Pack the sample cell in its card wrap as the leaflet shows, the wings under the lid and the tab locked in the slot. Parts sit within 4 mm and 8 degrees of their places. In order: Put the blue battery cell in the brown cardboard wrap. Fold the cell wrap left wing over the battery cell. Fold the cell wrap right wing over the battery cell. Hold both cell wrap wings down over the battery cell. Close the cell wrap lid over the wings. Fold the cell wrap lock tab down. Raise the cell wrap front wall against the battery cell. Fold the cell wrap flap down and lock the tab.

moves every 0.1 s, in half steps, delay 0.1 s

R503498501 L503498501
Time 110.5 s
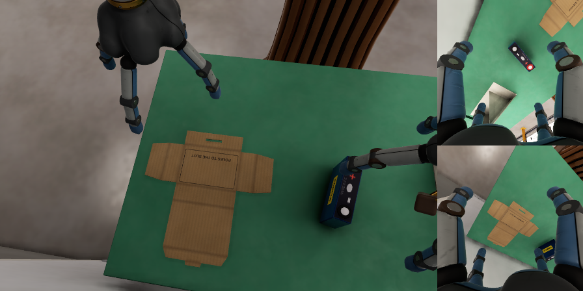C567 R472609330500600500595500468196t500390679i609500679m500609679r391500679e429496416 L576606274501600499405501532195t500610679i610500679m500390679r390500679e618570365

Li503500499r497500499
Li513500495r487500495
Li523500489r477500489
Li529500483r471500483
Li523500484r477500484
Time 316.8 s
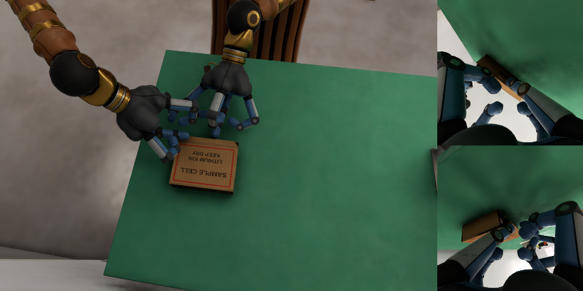C567 R476660323560580491579443522013t500502678i534500633m500535632r466500632e385572416 L495666328473559424518581556015t500501679i535500632m500466632r466500632e596616446

R503506504t500498501
L502498500
Rt500497501
Rt500496502
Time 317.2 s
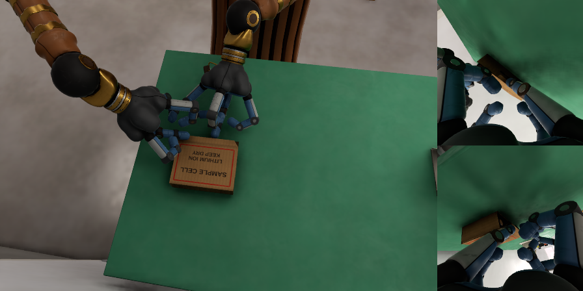C567 R476661324560580491579443522012t500504677i534500633m500535632r466500632e385572416 L495666328473559424518581556015t500501679i535500632m500466632r466500632e596616446

Rt500494503
Rt500494503
Rt500493503 L502500498
L501502494
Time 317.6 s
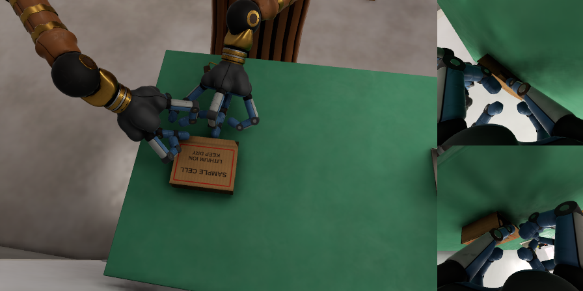C567 R477661324560580491579443522013t500502677i534500633m500535632r466500632e385572416 L495666328473559424518581556015t500501679i535500632m500466632r466500632e596616446

L501502492
Rt500494504 L501502492
L501502492
Rt500493504 L501502492
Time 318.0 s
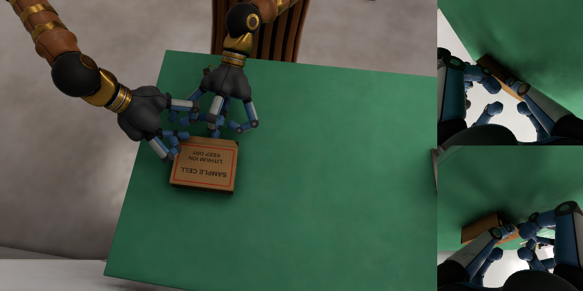C567 R477661324560580491579443522013t500502677i534500633m500535632r466500632e385572416 L495667326473559424518581556015t500500679i535500632m500466632r466500632e595616444

L501500492
Rt500492504 L502498489t500499499
L502498489
Rt500491505 L500498490
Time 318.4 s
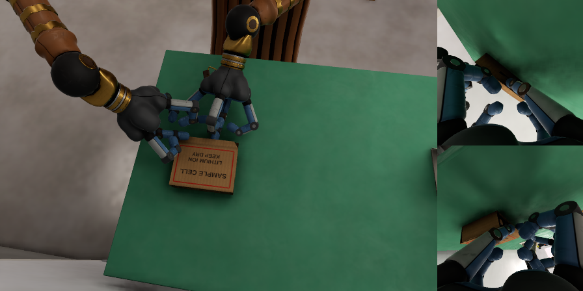C567 R477661323560579491579443522014t500502677i534500633m500535632r466500632e385572416 L495667325473559424518581556015t500500679i535500632m500466632r466500632e595616443

L501498492
hold
Rt500490505
hold
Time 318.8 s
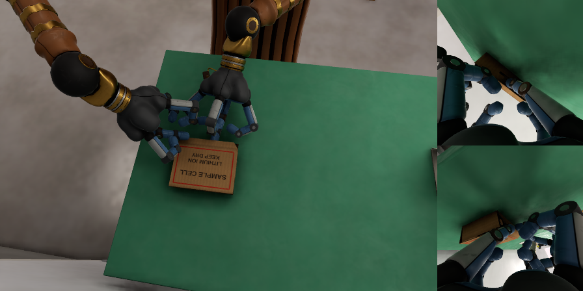C567 R477661323560579491579443522013t500502678i534500633m500535632r466500632e385572416 L494667324473559424518581556014t500500678i535500632m500466632r466500632e594616443

hold
Rt500489505 L502498502
Rt500489506 L503498508
L505494515t500499500
Rt500488506 L508488519502500500500
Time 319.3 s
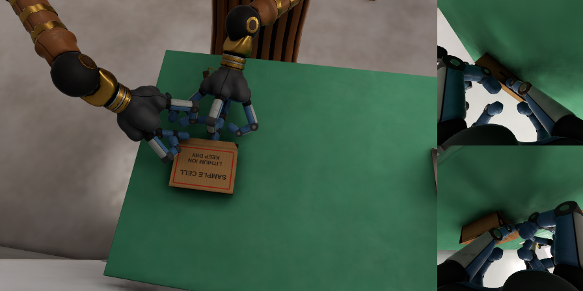C567 R477661323560579491579443522014t500501678i534500633m500535632r466500632e385572416 L495667324473559424518581556014t500500678i535500632m500466632r466500632e595616443

L509480517
Rt500487506 L510472508504502499500t500501500
L509466494504502499500t500501500
L509466482504500501500
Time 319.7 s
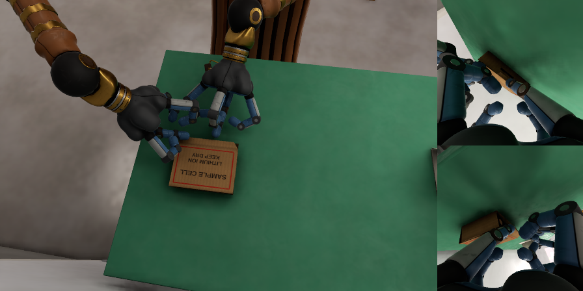C567 R477661324560579491579443523014t500501678i534500633m500535632r466500632e385572416 L496663328473561425519580558014t500499678i535500632m500466632r466500632e596616446

Rt500487506 L508472468506500499500
L505480460
L503492459504500499500
L501500463
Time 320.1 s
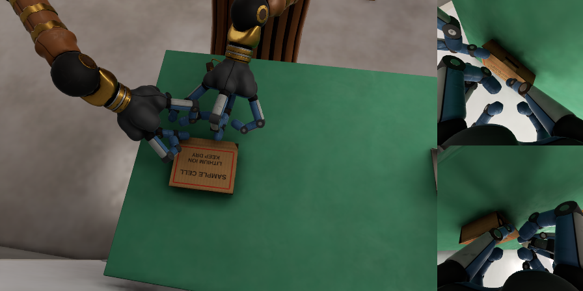C567 R477661324560579491579443523014t500501678i534500633m500535632r466500632e385572416 L497657321473563427520578560015t500500678i535500632m500466632r466500632e594617442

Rt500486507 L501506471
Rm501500500 L501510482
L502512491i499499500
Rt500484507 L502510498
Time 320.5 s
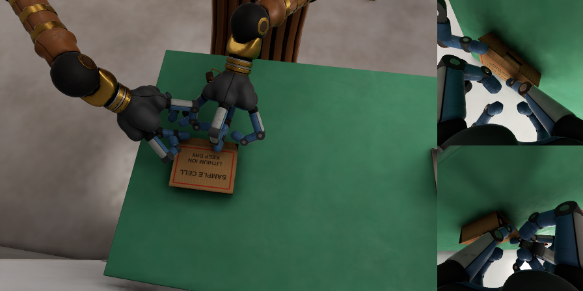C567 R477661324560579491579442522014t500501678i534500633m499535632r466500632e385572416 L497659315473564428520577561015t500500678i535500632m500466632r466500632e592617437

L500506502
hold
Rt500485507
L502500502
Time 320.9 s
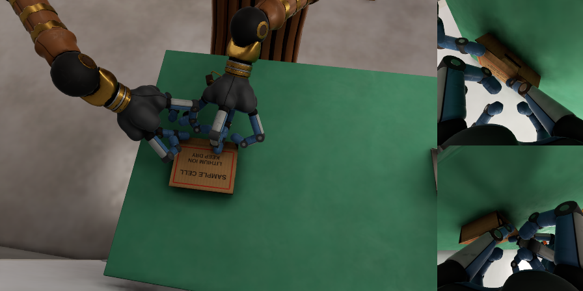C567 R477661324560579491579443523015t500500679i534500633m500535632r466500632e385572416 L497660315473564428519577561014t500500678i534500632m500466632r466500632e592617437

R500504498
R499498496502500502500t500483507
R499490492505500503500
R498486488509500502500 L502500502t500501501
R499488486512500500500t500488505
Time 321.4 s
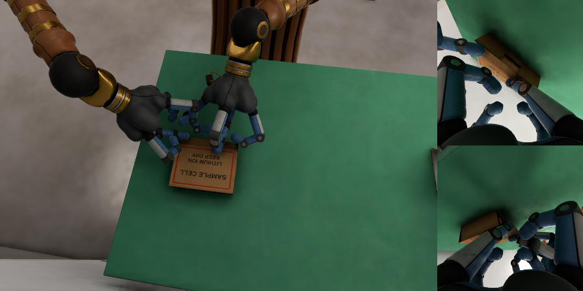C567 R477659323560580493579443522019t500496680i534500633m500535632r466500632e385571415 L497660315473564428519577561014t500499678i534500632m500466632r466500632e592617437

R497492486512502500500t500488505 L503500504
R498494490512502500500 L503500508
R499496494512500498500t500492504 L501498508
R500500498510500498500t500494503e506492475 L501498508t500502501
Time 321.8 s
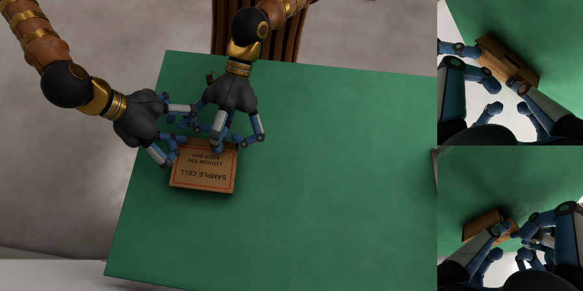C567 R476657321561579501578440515025t500490683i534500633m500535632r466500632e387570408 L497660315473564428519577561014t500499678i534500632m500466632r466500632e592617438

R500504500506500501500t500496502e503494481 L501500506
R500506502504500501500t500501499 L503500506t500501500
R502506502t500502499
R504508501t500502499 Lt500501501
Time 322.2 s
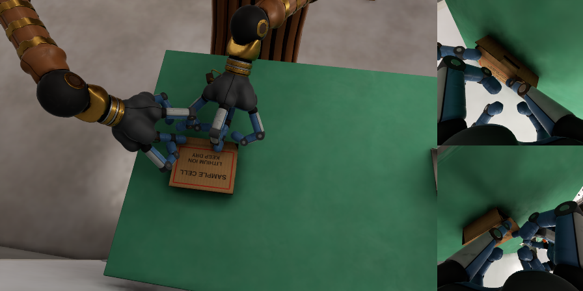C567 R476658321561579505578439512023t500493683i534500633m500535632r466500632e387569406 L497660316473564428519577561014t500499678i534500632m500466632r466500632e592617438

R504510501
R502514502t500501500
R502514502t500499500 Lt500502501
R504514501
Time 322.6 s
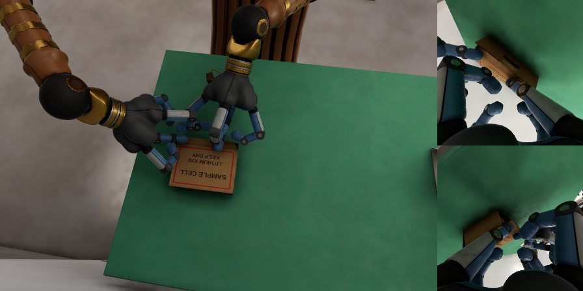C567 R476660321561579505578439512015t500500679i534500633m500535632r466500632e388570405 L497660316473564428519577561014t500499679i534500632m500466632r466500632e592617438

R504510501t500495502
R504506501t500493504
hold
Rt500491505
Rt500489506
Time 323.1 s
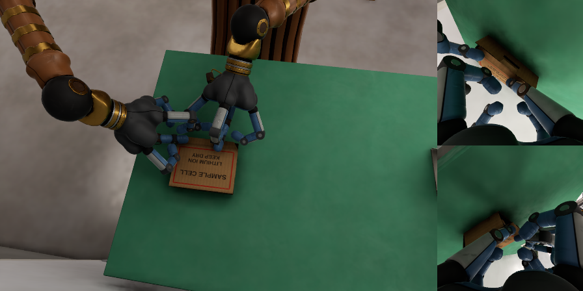C567 R476661321561579505578439512011t500505676i534500633m500535632r466500632e388571405 L497660316473564428519577561014t500500679i534500632m500466632r466500632e592617438

R504496501t500488506
R504488501t500487506
R502484500t500489506 L502498502
R500482498t500492504 L502496502
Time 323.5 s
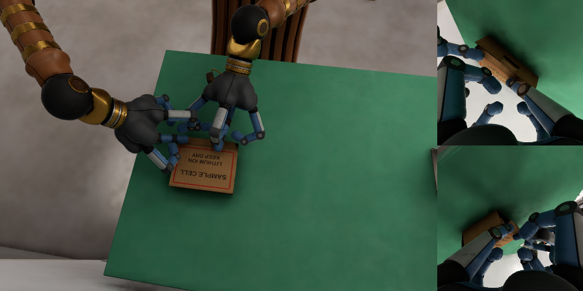C567 R476659321561579505578439512017t500498679i534500633m500535632r466500632e388570405 L497660316473564428519577561014t500500679i534500632m500466632r466500632e592617438

R498482498 L503494504t500502501
R500482500t500496502 L503494504
R502486502t500502499 L503494506
R502492502t500507497 L503496506
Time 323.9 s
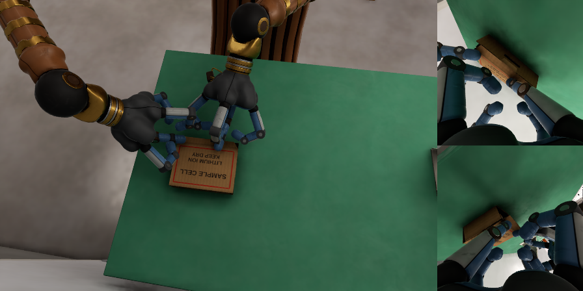C567 R476656320561579505578439512024t500491683i534500633m500535632r466500632e387569406 L497659317473564428519577561015t500501679i534500632m500466632r466500632e592617439

Rt500508496 L501498506t500501500
R502496502 L501498506
Re501494492 L501500508
Lt500499500
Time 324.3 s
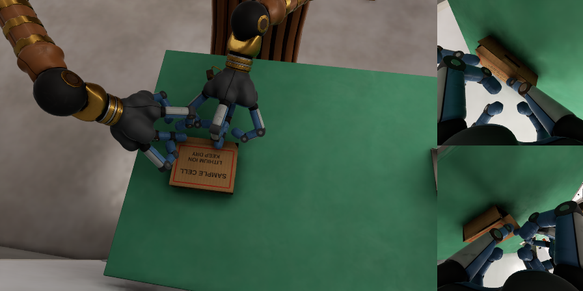C567 R476655320561579505578439512016t500499679i534500633m500535632r466500632e386568406 L497659318473564428519577561015t500501679i534500632m500466632r466500632e593617439

L503502504
L503504504
hold
hold
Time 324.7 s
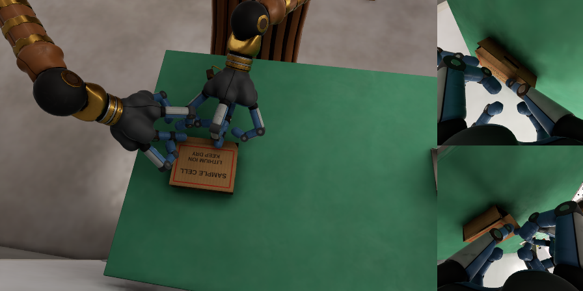C567 R476655320561579505578439512016t500500679i534500633m500535632r466500632e386568405 L497660318473564428519577561013t500499678i534500632m500466632r466500632e593617440

hold
R502506500
R502512500500502500500 Lt500502501
R502516500
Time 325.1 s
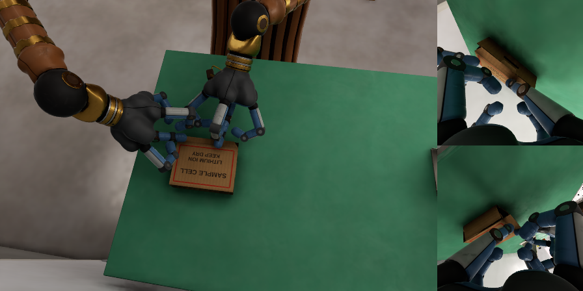C567 R476656320561579505578439512016t500500679i534500633m500535632r466500632e386568405 L497660318473564428519577561013t500499678i534500632m500466632r466500632e593617440

R502516502 L502498502t500503501
R502516502 L503494506
R502514502 L504490511
R502514502 L506490523498500500500t500499500
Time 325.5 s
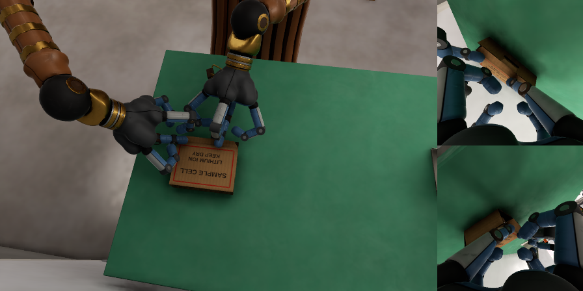C567 R476660320562579505578438511013t500502678i534500633m500535632r466500632e388570405 L498659319473564428519577561016t500501679i534500632m500466632r466500632e593617440

R503512504 L506496531496500501500
R505510503t500494503 L505508536496500501500
R505510503 L500520535496498501500e515498516
Rt500490505 L496526525494498501500e511498506
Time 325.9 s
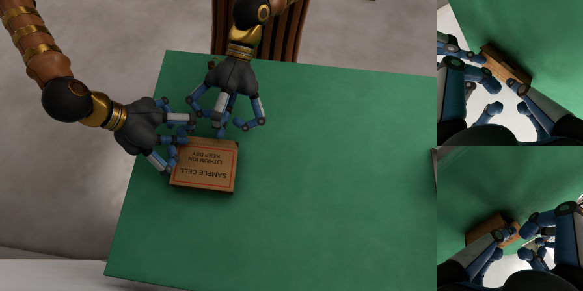C567 R476662320562579504578438512008t500507674i534500633m500535632r466500632e389571406 L498660326473563427519578560014t500500679i534500632m500466632r466500632e596616445

Rt500489506 L492526514
L491522508496500503500
Rt500488507 L490516502496500503500
Rt500487508 L493510497
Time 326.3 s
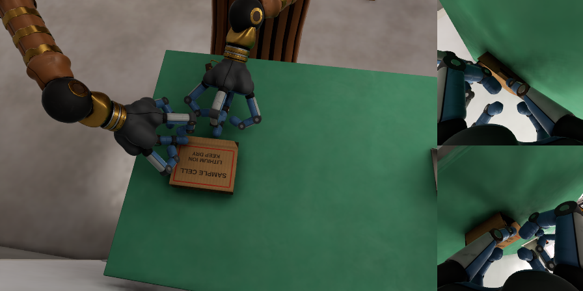C567 R476662320562579504578438512008t500507674i534500633m500535632r466500632e389571405 L496665328473560424518580557014t500500679i534500632m500466632r466500632e597616446

Rt500486508 L497504492498500500500
Rt500484509
Rt500481510
Rt500480510
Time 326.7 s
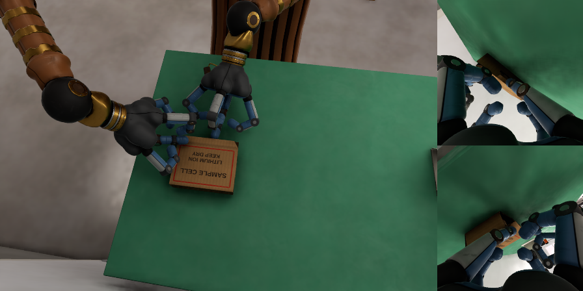C567 R476662320562579504578438512008t500507675i534500633m500535632r466500632e389571405 L495666327473559424518581556014t500500679i534500632m500466632r466500632e596616445

Rt500479511
Rt500478511 L502498500
Rt500477511 L499498496
L499498494
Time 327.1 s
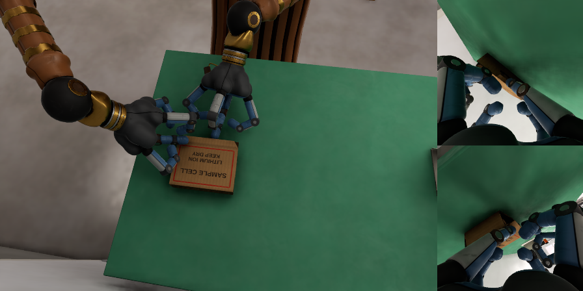C567 R476661320562579504578438512010t500505676i534500633m500535632r466500632e389571405 L495666327473559424518581556014t500500679i534500632m500466632r466500632e596616445

Rt500477511 L501500494
Rt500474512 L502500491t500501500
Rt500473512 L501498492
Rt500475511 L500498490
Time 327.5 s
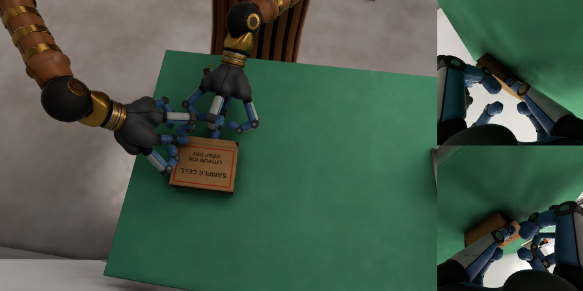C567 R476661320562578504578438512010t500505676i534500633m500535632r466500632e389571406 L495666326473559424518581556015t500501679i534500632m500466632r466500632e596616444

Rt500474511 L500500488t500499499
Rt500473511 L501498486
Rt500471512 L499498486
Rt500473512 L500496490t500498499
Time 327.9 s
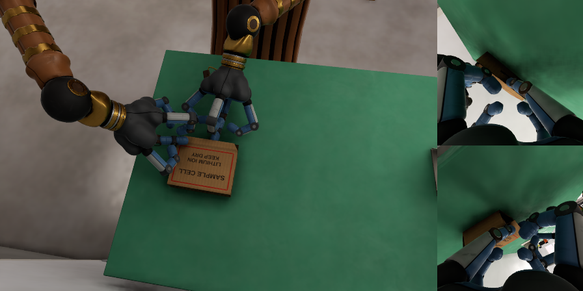C567 R476661320562578504578438512012t500504676i534500633m500535632r466500632e389571405 L495666324473559424518581556016t500501679i534500632m500466632r466500632e595616443

Rt500471513 L500496490
R503514506t500471513
Lt500497499
hold
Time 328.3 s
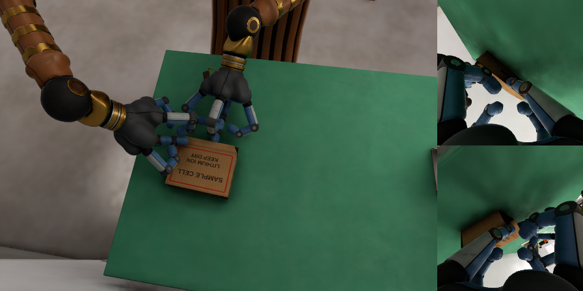C567 R476661320562578504578438512012t500503677i534500633m500535632r466500632e389571405 L495666323473559424518581556016t500502679i534500632m500466632r466500632e595616442

Rt500471512 Lt500496499
Rt500470512 L499496496t500496498
L499494496t500497499
L499492496
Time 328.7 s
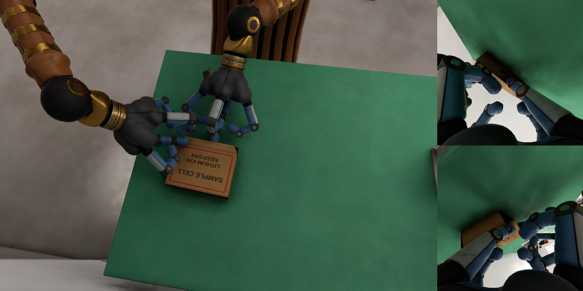C567 R476661320562578504578438512013t500503677i534500633m500535632r466500632e389571405 L495666324473559424518581556015t500501680i534500632m500466632r466500632e595616442

Rt500472512 L499490496t500498499
Rt500473512 L499492494t500495497
Lt500495497
Rt500472512 L499494492t500496498
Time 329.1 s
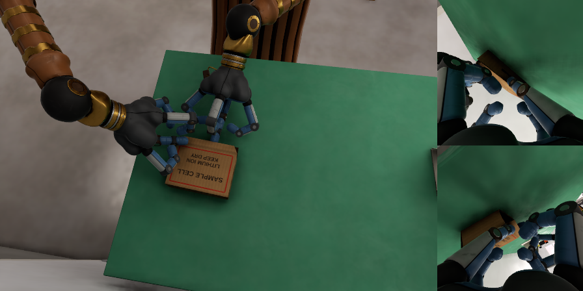C567 R476661320562578504578438512013t500503677i534500633m500535632r466500632e389571405 L495665323473559424518581556018t500503681i534500632m500466632r466500632e595616442

Rt500470512 Lt500494496
L499494492t500493496
Lt500493495
Rt500470513 Lt500492495
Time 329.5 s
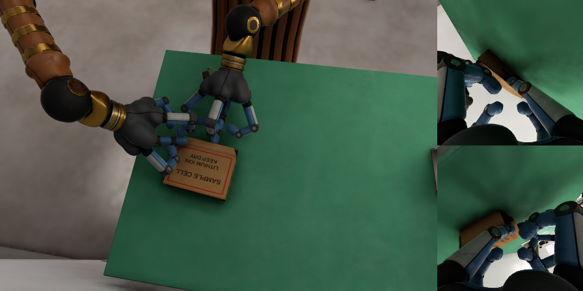C567 R476661319562578504578438512013t500502676i534500633m500535632r466500632e389571405 L494665323473559424518581556018t500503680i534500632m500466632r466500632e594617441

Rt500468513 Lt500491495
Rt500469513 Lt500492496
Rt500470513 Lt500492495
Rt500470513 Lt500491495
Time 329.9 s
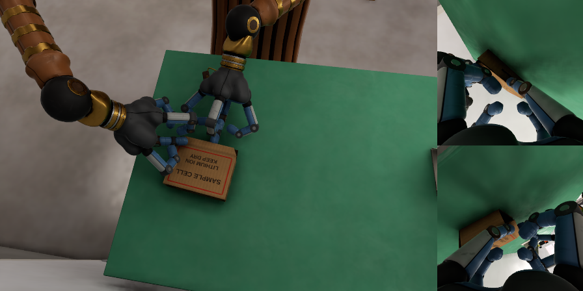C567 R476661320562578504578438512014t500501676i534500633m500535632r466500632e389571405 L494665323473559424518581556016t500502680i534500632m500466632r466500632e594617441

R501514506t500472513 L500494502
R501512506t500473512 L503494508t500491495
R503508506t500476511 L506494511
R503504504t500481509 L509494517
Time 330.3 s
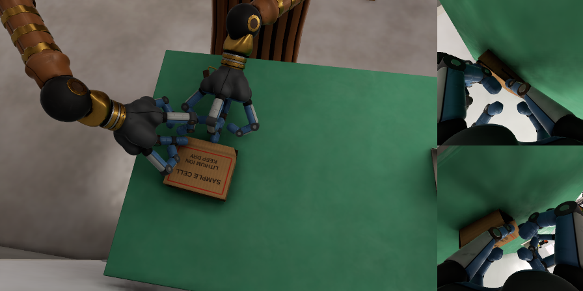C567 R476660320562578504578438512014t500501677i534500633m500535632r466500632e389571405 L495665324473559424518581556010t500495676i534500632m500466632r466500632e595616442

R502500498t500479510 L512494520t500503502
R502496491t500481509 L514494522t500506504
R501496486t500485507 L513492518t500506504
R503498483 L513490514
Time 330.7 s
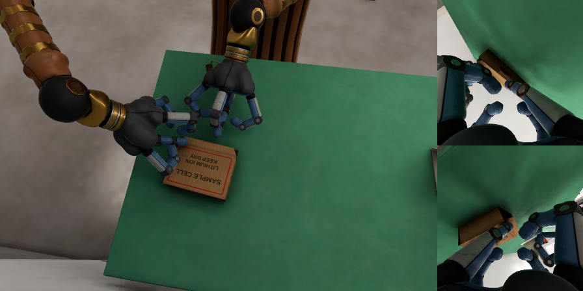C567 R477659319562579504578438512019t500496681i534500633m500535632r466500632e389570404 L497663328473559424518581556012t500498678i534500632m500466632r466500632e597616446

R503498483e504492477 L510492508
R503496483t500490504 L507494505t500501500
R503492483t500492503
R504488487t500494502
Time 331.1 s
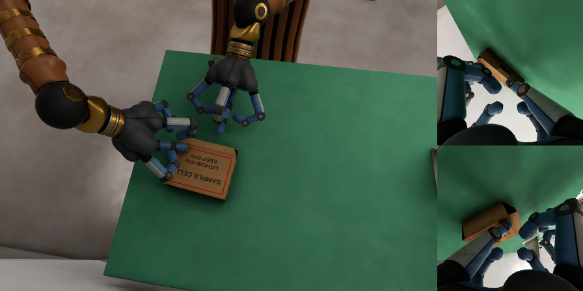C567 R477657315562579505578438511023t500492683i534500633m500535632r466500632e389569401 L499662329473559424518581556014t500500679i534500632m500466632r466500632e599615448

R505486493t500495502
R504484497t500498501
R504484501t500507498
R503486504t500512495
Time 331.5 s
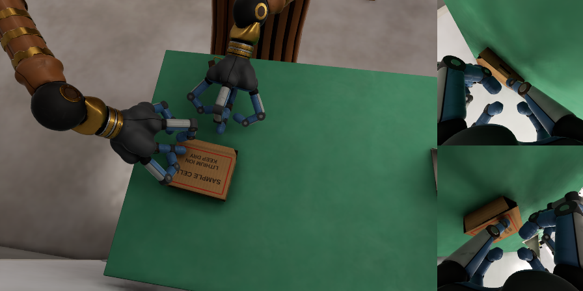C567 R477655313561579504578439512029t500486685i534500633m500535632r466500632e389568399 L499662329473559424518581556015t500500679i534500632m500466632r466500632e599615448

R503492504t500512495
Rt500506497
R502498502t500503498
Rt500501499
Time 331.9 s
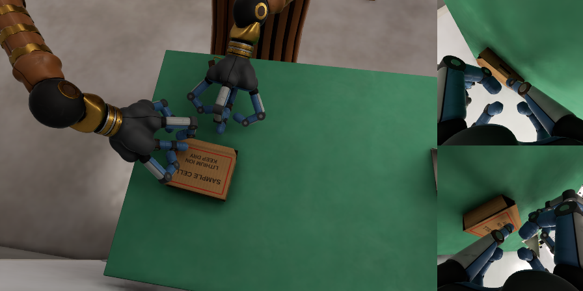C567 R477653313561579504578439511016t500499679i534500633m500535632r466500632e389567399 L499662329473559424518581556015t500500679i534500632m500466632r466500632e599615448

L502500502
R501500504500502500500 L509506494500506500500
R499500506500506500500 L514514487500512500500
R499500506500508500500 L515518483500512500500
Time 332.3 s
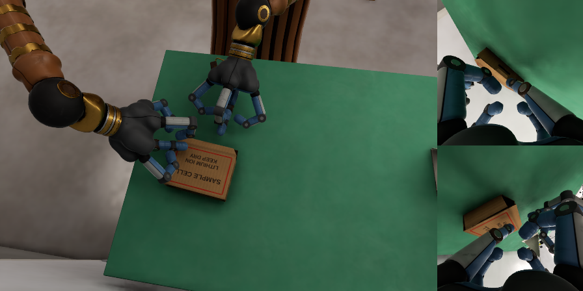C567 R477653313561579504578439510015t500500679i534500633m500535632r466500632e388567400 L499663328471559425520581556015t500500679i534500632m500466632r466500632e599615449

R499500508500510500500 L511520482500512500500
R499502508500510500500 L509518480500510500500
R499502508500510500500 L507512480500508502500
R499500506500510500500 L502506479
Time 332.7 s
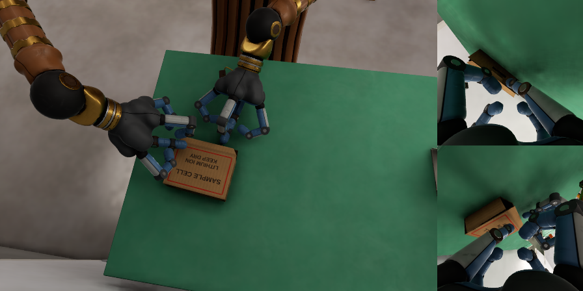C567 R476654315562579499579439505015t500500679i534500633m500535632r466500632e387568404 L501667324465559427524581554015t500500679i534500632m500466632r466500632e600615448

R499500506500508500500 L498502480500502500500
R501500506 L497500484
L498498490
L501496492
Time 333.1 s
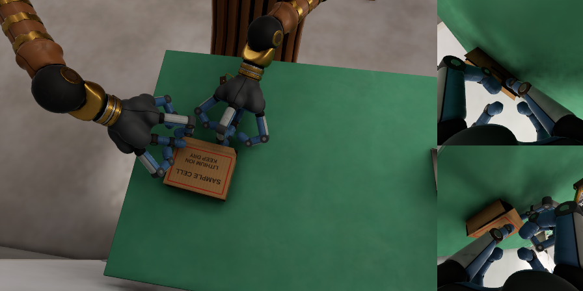C567 R476654315562579497579438501015t500500679i534500633m500535632r466500632e386569407 L500668320463559428525581554015t500500679i534500632m500466632r466500632e599616445

L501494492
L501496494
Lt500499500
hold
